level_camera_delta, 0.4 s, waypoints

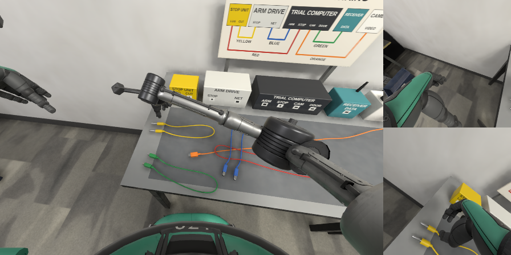R -125 438 405, -8 100 -1, 7 1 100, 27, tips 15 26 124, 24 68 126, 6 68 125, -10 40 66, -21 39 60. L -404 287 301, 32 95 4, 70 -21 -68, 96, tips 15 12 123, 21 -106 124, 4 -106 125, -13 -107 122, -28 -104 102. Base. Head 0 49. Camera 527, 0 80 59, 100 0 0

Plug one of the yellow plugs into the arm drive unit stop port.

R506545498501501500499t500500500i500500500m500499500r500500500l500500500 L500500500t500500500 B500500500 E500500
